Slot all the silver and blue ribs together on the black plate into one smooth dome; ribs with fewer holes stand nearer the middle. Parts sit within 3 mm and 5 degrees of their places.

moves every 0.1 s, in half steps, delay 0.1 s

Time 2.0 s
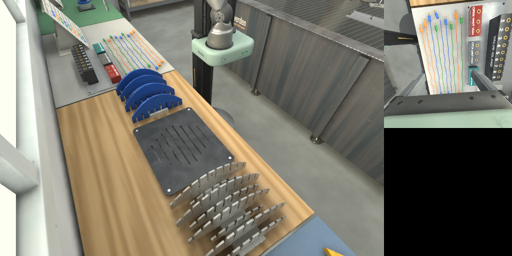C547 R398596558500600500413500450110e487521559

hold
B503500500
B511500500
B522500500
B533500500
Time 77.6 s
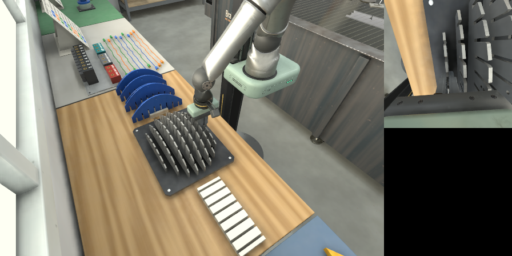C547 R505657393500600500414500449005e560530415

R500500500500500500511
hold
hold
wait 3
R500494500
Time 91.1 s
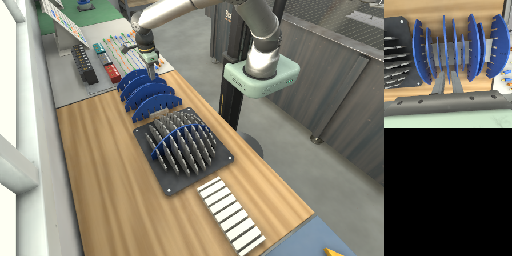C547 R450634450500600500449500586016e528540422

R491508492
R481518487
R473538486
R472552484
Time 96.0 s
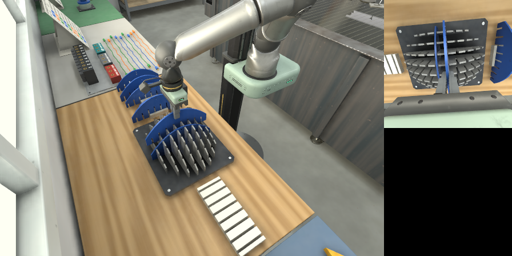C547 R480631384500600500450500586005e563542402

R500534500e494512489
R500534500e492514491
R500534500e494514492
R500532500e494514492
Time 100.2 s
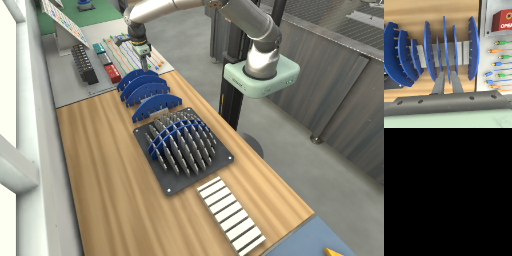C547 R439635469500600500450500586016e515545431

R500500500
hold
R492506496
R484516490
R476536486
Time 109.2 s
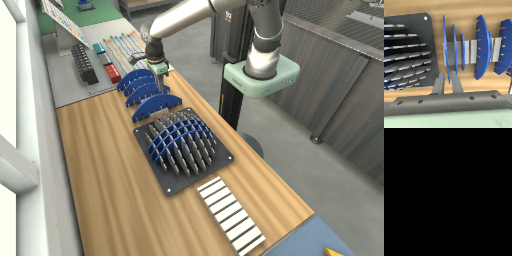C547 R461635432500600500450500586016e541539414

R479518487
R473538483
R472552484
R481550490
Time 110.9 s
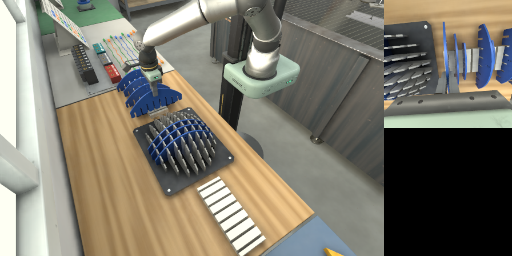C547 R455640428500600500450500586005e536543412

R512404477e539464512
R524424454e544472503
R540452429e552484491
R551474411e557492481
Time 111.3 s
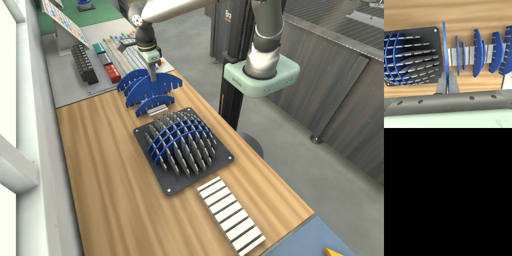C547 R458617422500600500450500586005e545536415

R555486403e557498479
R555492403e552502478
R551502411e545506479
R543512423e535510479
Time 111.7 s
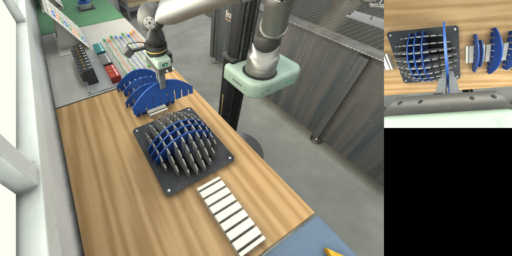C547 R470613402500600500450500586005e558535411

R526520450e520512483
R511524478e507510489
R503516495e501506494
hold
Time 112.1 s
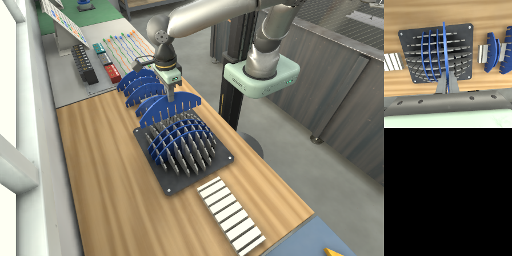C547 R476617391500600500450500586005e563537407

hold
hold
R501512502
R501526502
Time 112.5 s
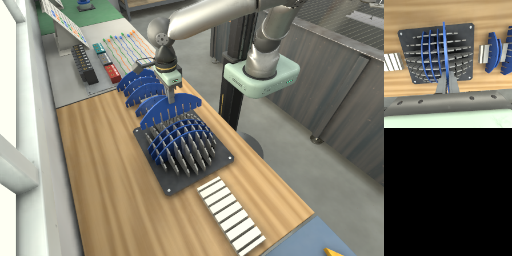C547 R476618390500600500450500586005e563538407

R500532500
R500532500
R500532500
R500532500
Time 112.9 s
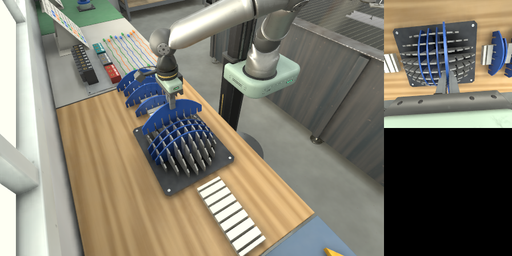C547 R477626390500600500450500586005e562539405

R501532502
R500532500
R500532500e495516488
R500532500e495516488
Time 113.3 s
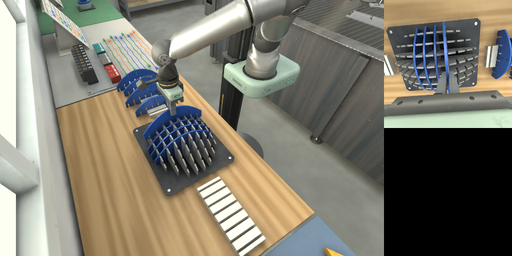C547 R476633390500600500450500586005e560542403

R500532500e494514489
R500532500e492514491
R500532500e492514491
R501530502e494512492
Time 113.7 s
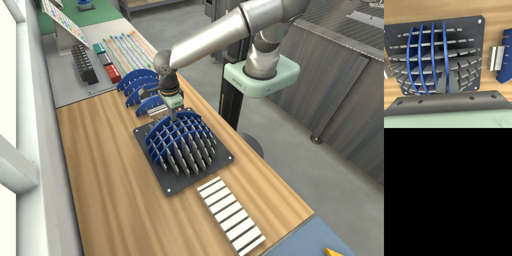C547 R476641390500600500450500586005e559545401

R501524502e495510494
R500516500
R500508500
hold
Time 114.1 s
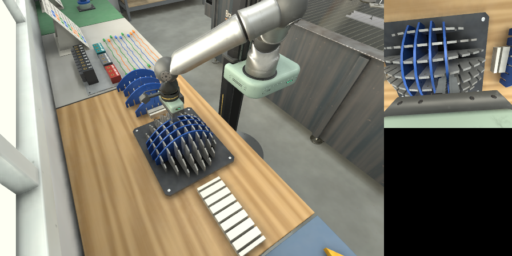C547 R476646390500600500450500586005e557548399

hold
R500498500
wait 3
R500500500500500500511
hold
hold
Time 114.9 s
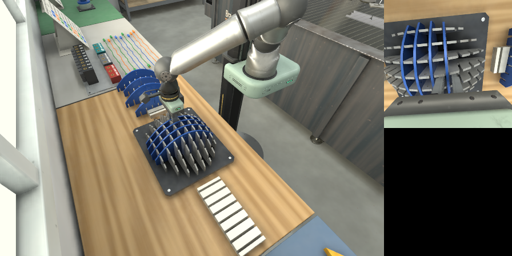C547 R476645390500600500450500586016e557548399

hold
R500496500
R500482500
R500462503
R496440511
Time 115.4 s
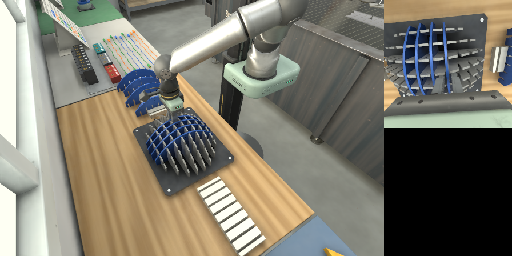C547 R476643390500600500450500586016e558547400

R487436529
R471454560e482476525
R457478587e463486525
R449494602e449490526
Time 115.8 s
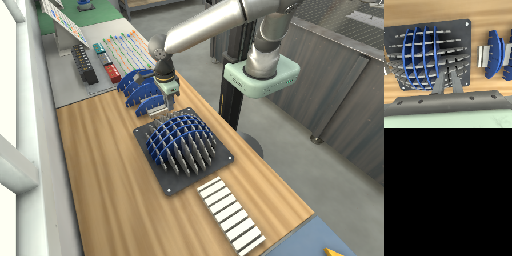C547 R472631400500600500450500586016e557541405

R447504606e442496527
R447508606e440500528
R450508606e437502531
R450506606e436506532
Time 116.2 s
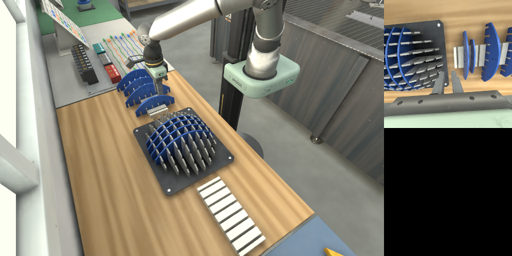C547 R460632423500600500450500586016e545540411

R447508606e433510535
R447510606e432514540
R448510607e432516543
R450510606e432520546
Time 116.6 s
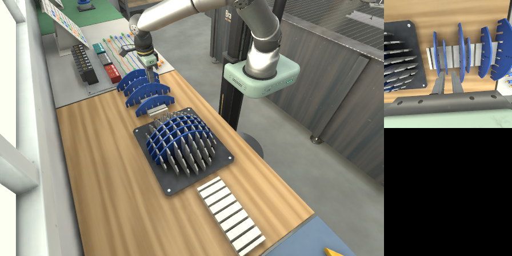C547 R448634447500600500450500586016e529542419

R449510604e433522550
R447510606e434526555
R449510604e436530558
R454510598e440530560
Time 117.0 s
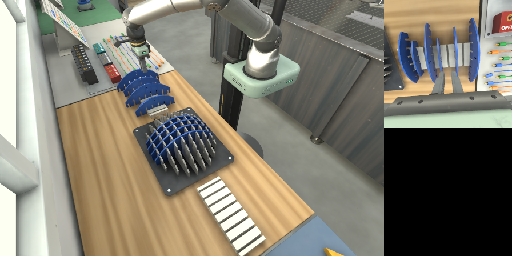C547 R436636471501600500450500586016e514547430

R459510586e451528553
R471508560498500501500e466520541
R484504534
R493500514
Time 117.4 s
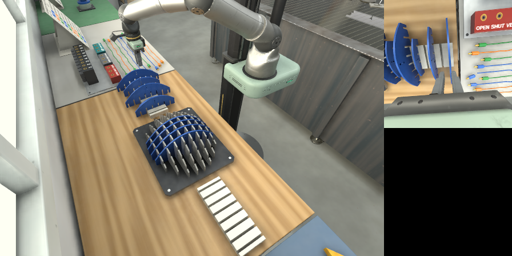C547 R428638487501600499450501586016e503553442

hold
hold
hold
R491508495
R480520488
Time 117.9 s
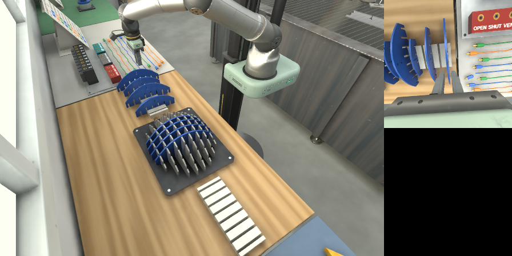C547 R428638488500600499449501586016e502553443

R474538485
R476552483
R484548490
R495534497
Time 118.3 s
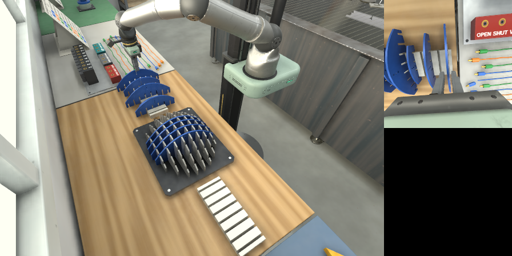C547 R423646485500600500449501586016e498559444

R500520500
R500508500501500502484
hold
hold
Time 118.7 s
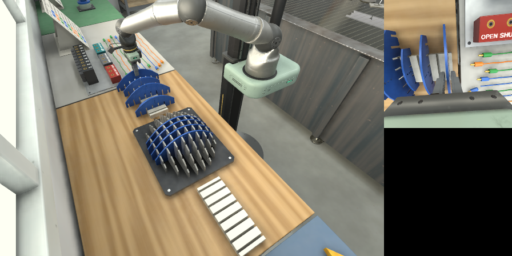C547 R422651484500600500450500586004e497562443

hold
R500496500
R500484500
R500468500
R500440500e510480500
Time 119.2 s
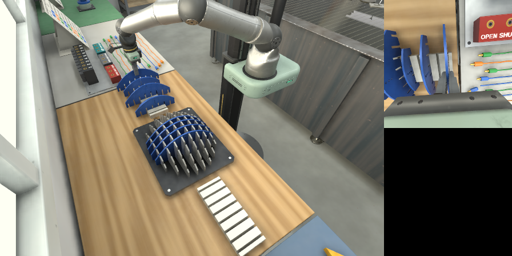C547 R422650484500600500449500586005e497561443

R500412500e517470502
R504396492e524458501
R512396477e531454493
R531422446e544454469
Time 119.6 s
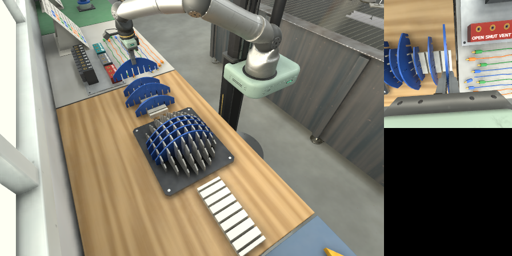C547 R422632484500600500450500586005e501554443

R548454419
R557478399
R560490394
R560494391e571474442
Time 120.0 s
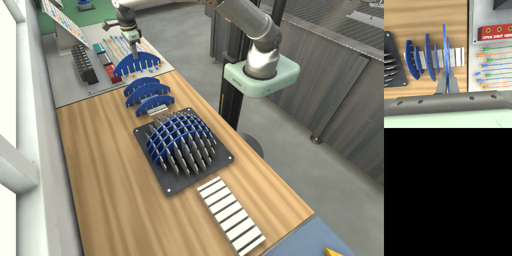C547 R432620467499600500450500586005e514544434

R563492391e572478443
R563492391e574478452
R563492391e572482459
R560494391e570488463
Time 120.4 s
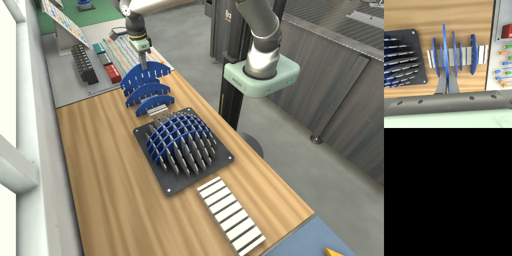C547 R446619443499600500450500586005e532538421

R560494391e567490465
R562494392e567492468
R562492392e565496472
R563492391499500498500e562500475
